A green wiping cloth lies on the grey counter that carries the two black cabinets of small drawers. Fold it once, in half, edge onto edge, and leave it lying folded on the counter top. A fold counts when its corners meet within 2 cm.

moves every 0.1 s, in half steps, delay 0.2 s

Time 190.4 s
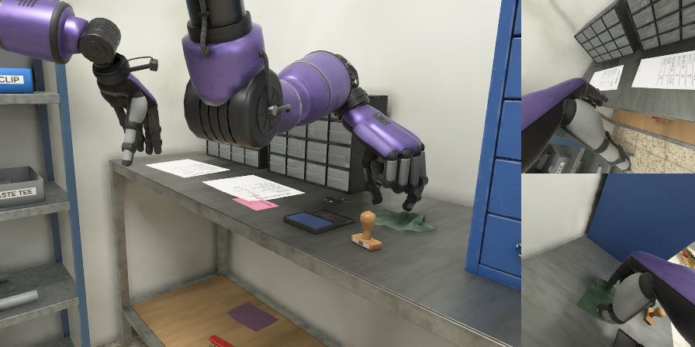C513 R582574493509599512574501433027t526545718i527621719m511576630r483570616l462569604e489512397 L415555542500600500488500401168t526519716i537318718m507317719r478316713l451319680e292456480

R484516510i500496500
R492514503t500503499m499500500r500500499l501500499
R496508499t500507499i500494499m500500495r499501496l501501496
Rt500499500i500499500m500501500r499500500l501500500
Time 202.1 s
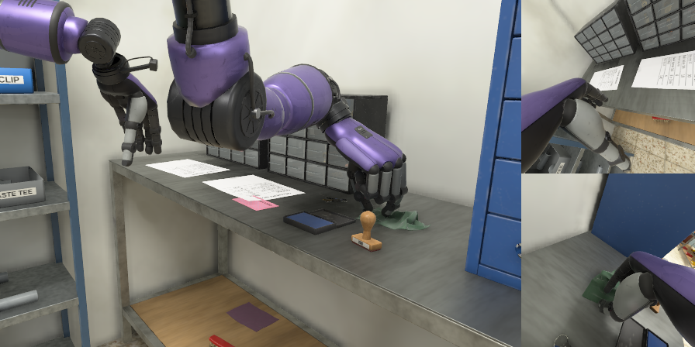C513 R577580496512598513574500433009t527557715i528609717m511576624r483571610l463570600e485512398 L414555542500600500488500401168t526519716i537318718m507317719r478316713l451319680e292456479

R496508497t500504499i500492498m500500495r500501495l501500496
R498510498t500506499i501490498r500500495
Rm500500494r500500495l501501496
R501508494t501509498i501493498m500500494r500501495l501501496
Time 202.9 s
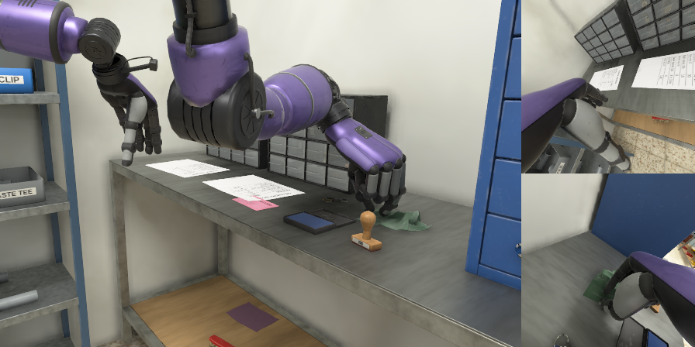C513 R577581496512598513574500433000t528563714i528601716m512576617r483571604l463571594e485512398 L415555542500600500488500401168t526519716i537318718m507317719r478316713l451319680e292456479

R499508496t499502500i500498500m500501496r499501496l500501496
Rm500502497r499502497l500501497
Rt500503500i500497500m500503498l500501498
R501508494r499503499
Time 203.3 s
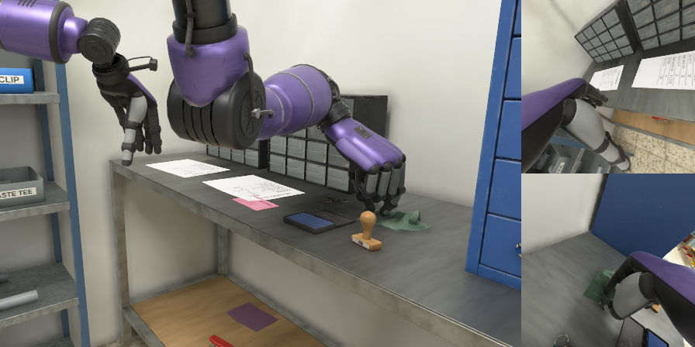C513 R576581496512598513574500433000t528564715i528600717m512577611r483573599l462572589e485512398 L414555542500600500488500401168t526519716i537318718m507317719r478316713l451319680e292456479

Rt500505499i501495499
Rt500506499
Rt500506499i501495499
hold
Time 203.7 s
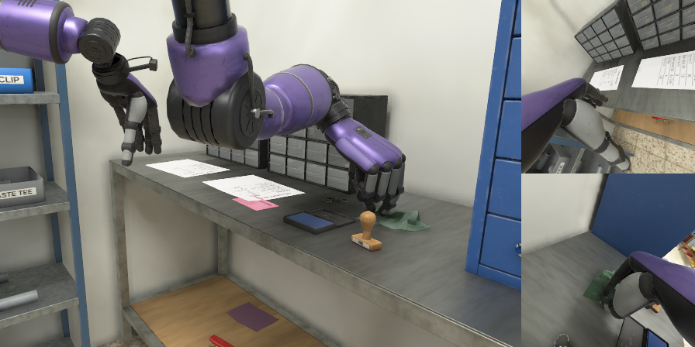C513 R577581496512598513574500433000t528568714i529596716m512579609r482575598l461573589e485512398 L414555542500600500488500401168t526519716i537318718m507317719r478316713l451319680e292456479

Rt499505499i500495499
R501508494
Ri500497500
Rt499501500i500499500
Rt499500501i500501501
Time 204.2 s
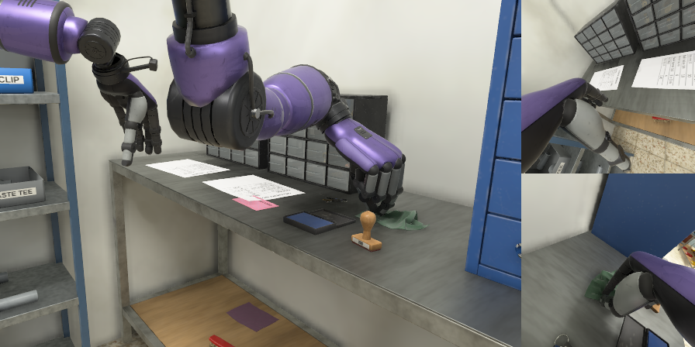C513 R577581496512598513574500433000t528571714i529593716m512579610r482575598l461573589e485512398 L414555542500600500488500401168t526519716i537318718m507317719r478316713l451319680e292456479

Rt499498501i499502501r500501499
Rt499497501i499503501
Rt499497502i499503501m499499502r500500501l501499502
R500498498500500500500m499499503r500499503
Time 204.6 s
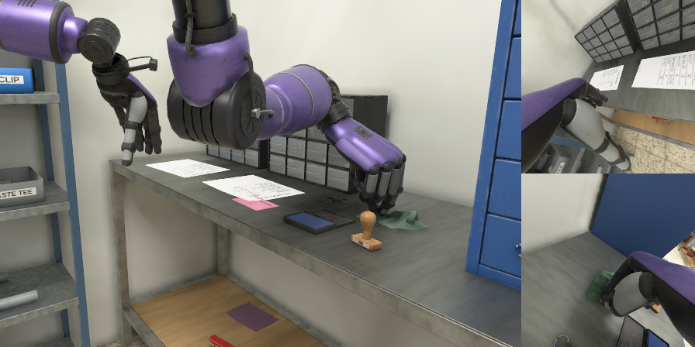C513 R577581496512598513574500433000t528571715i529594717m512579610r482575598l461573589e485512398 L414555542500600500488500401168t526519716i537318718m507317719r478316713l451319680e292456479

R499498496t499495502i499504501m500499503l501499503
Rt499494501i499504501m500496507r500500506l501499505
R497498495498500500500t499488501i498509501m500499509r500495509l501497511
R496494497t499493501i499505501m499500508r500496512l501498507
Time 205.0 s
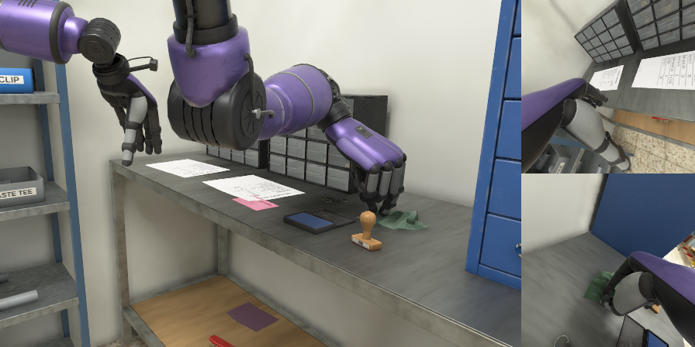C513 R577580496512598513574500433000t527568717i528598718m512577613r482574601l462572591e485512398 L415555542500600500488500401168t526519716i537318718m507317719r478316713l451319680e292456479

R498494498t500487501i499510500m500500505
R501496496502498502500t500496500i500502500m500500504l501500503
Rt500492500i499508500m500500504r500500503
R501498496504500503500t500499500i499503500m499500504r500500502l500500503
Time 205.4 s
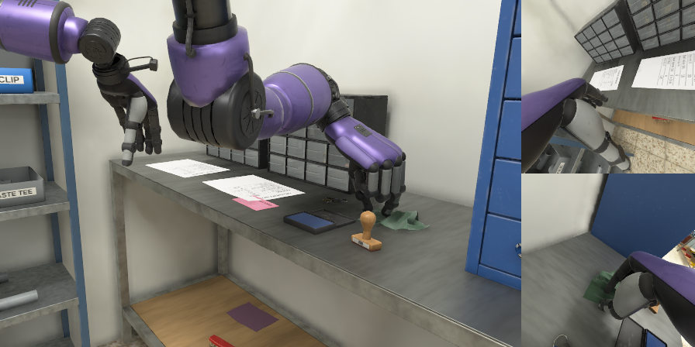C513 R577580496512598512574499433010t526555718i527608719m511575623r483570614l462569600e485512398 L415555542500600500488500401168t526519716i537318718m507317719r478316713l451319680e292456479

R501496496502500502500t500494500i499507500m499500504l501499502
R501498496502500502500t500498500i499502500m500501504
R501498496502500502500t500494500i499505500
R501498494501498504500m500500501
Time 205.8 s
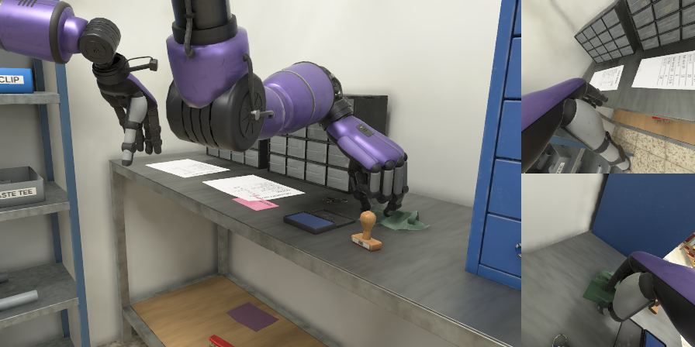C513 R577579495510599514575502434018t526550718i527614719m511576628r483570616l463568604e485513398 L414555542500600500488500401168t526519716i537318718m507317719r478316713l451319680e292456479

Rt500497500i500503500
hold
hold
hold
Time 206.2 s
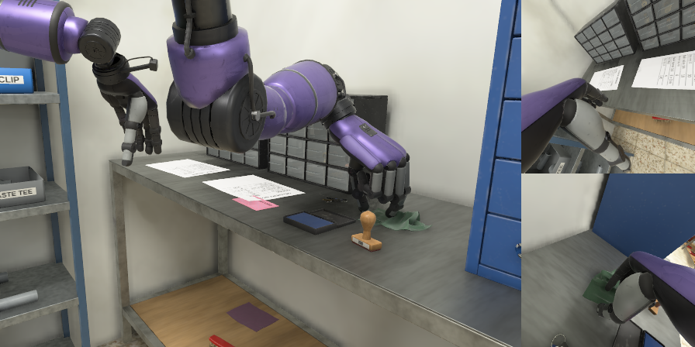C513 R577579495508599515575504435024t526546718i527617719m511576630r483570616l463568604e485513397 L415555542500600500488500401168t526519716i537318718m507317719r478316713l451319680e292456479

R500500498500502498500
R500504498
R498508498502502498500
hold
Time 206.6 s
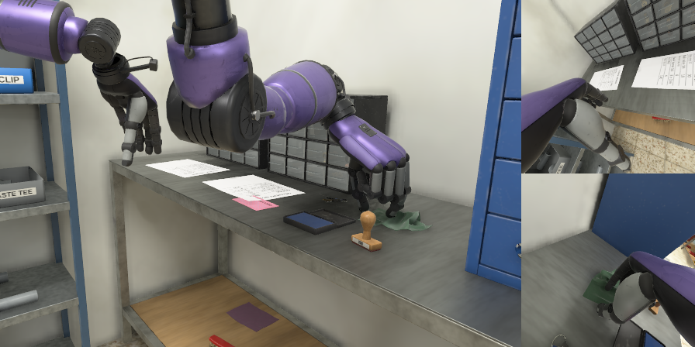C513 R577580495509598515575503434024t526546717i527617719m511576630r483570616l463568604e485513397 L415555542500600500488500401168t526519716i537318718m507317719r478316713l451319680e292456479

R496506497
R498508498
Ri499502500
hold
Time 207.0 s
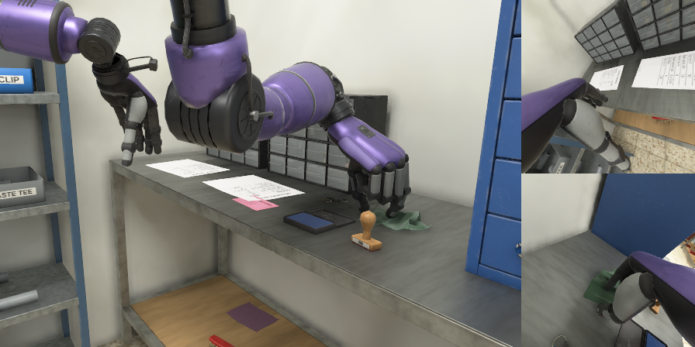C513 R577580495510598515575503433024t526546717i527617719m511576630r483570616l463568604e484513397 L414555542500600500488500401168t526519716i537318718m507317719r478316713l451319680e292456479

Rt500502500i499501500
R498506498t501505500i500497500m500500497r500501497l500501498
Rt501509499i501493499m500499494r500500495l501500495
Rt501510498i501491498r500500495l501501495
R496504497t500505499i500496500m500500494r500500495l501501496
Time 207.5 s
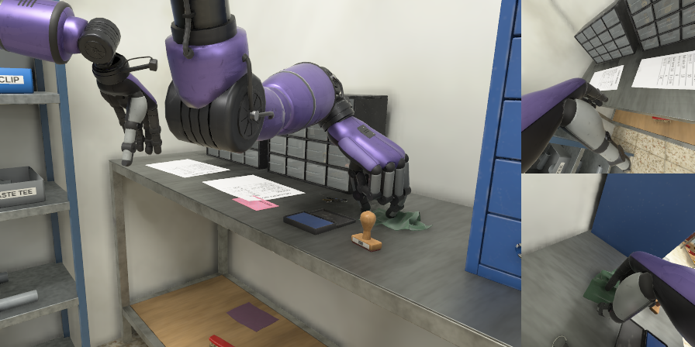C513 R577580495510598515575502433017t527551717i527613719m511576627r483570613l463569602e485513397 L414555542500600500488500401168t526519716i537318718m507317719r478316713l451319680e292456479

Rt499494501i498506502m500500504r500500504l500500503
R498504498t499495501m499501506l500499506
R499506496t500496501i499505501m499500504r500500504l500498504
R499508496t500500501i499503501m500501502r500501501l500500502
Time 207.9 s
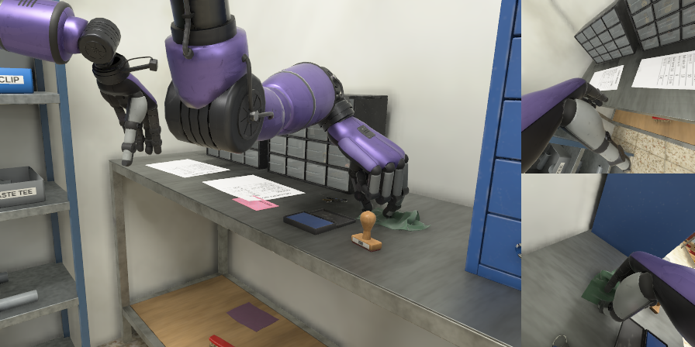C513 R577580495510598516575503434014t526552717i527610718m511575626r483570613l463569601e484513397 L414555542500600500488500401168t526519716i537318718m507317719r478316713l451319680e292456479

Rt501504500i500499500m500500499r500501498l501501499
R499508496t500509498i500495499m500500495r500500495l501501496
Rr500500495
Rt500508498i500493499m500500494r500500495l501501496
Rt501507499i501494499m500500494r500501495l501501496
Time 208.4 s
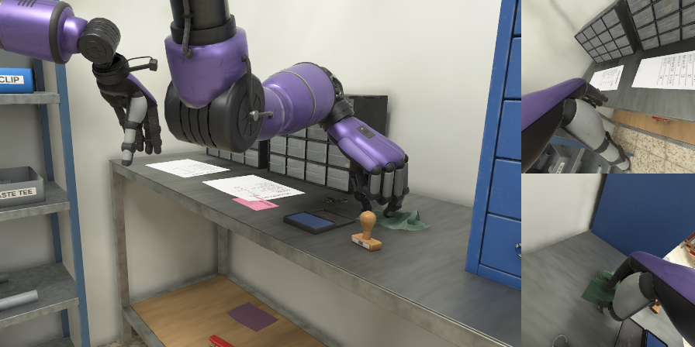C513 R577580495510598515575503433011t527555717i527609718m511576627r483571613l463569602e484513397 L414555542500600500488500401168t526519716i537318718m507317719r478316713l451319680e292456479

R498506498m500500495r500501495l501501496
Rt500501500i500499500m500500495r499501495l501501496
Rt500498501i499503502m500500495r499501495l500501496
Rt500496501i499505502m500500495r499501495l500501496
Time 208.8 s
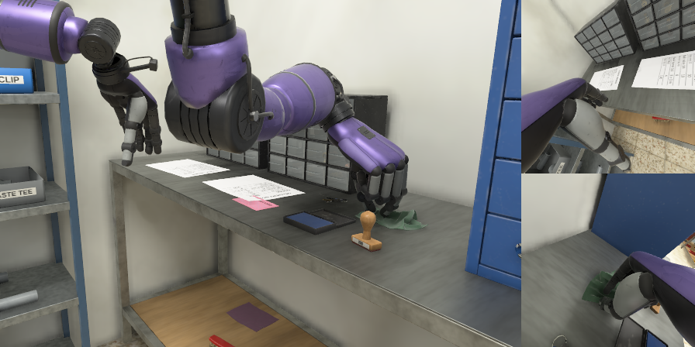C513 R577581495510598516575503433000t527564715i529600716m511576618r483571606l463570595e484513397 L414555542500600500488500401168t526519716i537318718m507317719r478316713l451319680e292456479

Rm500502497r499502497l500501498
Rm500501501r500502500l501500501
R498506498m500500504r500501503l501499503
R501498496t499498501i498505502m500499506r500500505l501498504
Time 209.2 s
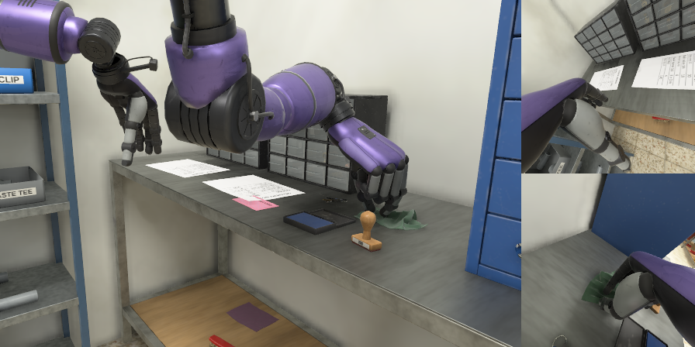C513 R577581495510598516575503433001t527561716i529600717m512578613r482572601l462572591e484513397 L414555542500600500488500401168t526519716i537318718m507317719r478316713l451319680e292456479

R499494496m499499506r500499505l501498504
R498494498t500498501i499504501l501499503
R498490498t500497500i500503500m500500504r500499503l501499503
R498484498t500495500i499504500m500502506r500500504l500499503
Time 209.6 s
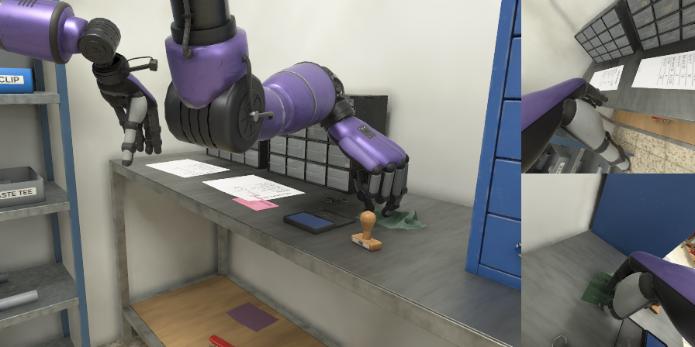C513 R577580495510598516575503434005t526559717i527605719m512576619r483572606l462570596e484513397 L415555542500600500488500401168t526519716i537318718m507317719r478316713l451319680e292456479

R500486498498500500500t500490501i499508501m500502506r500500504l500499503
R502492498496500501500t500493501i499505500m499500504r500500504l500500503
R505492497495500503500t500492500i499507500m499500503r499500504l501500503
R507490495495500505500t500497500i500503500m500499503l501500503
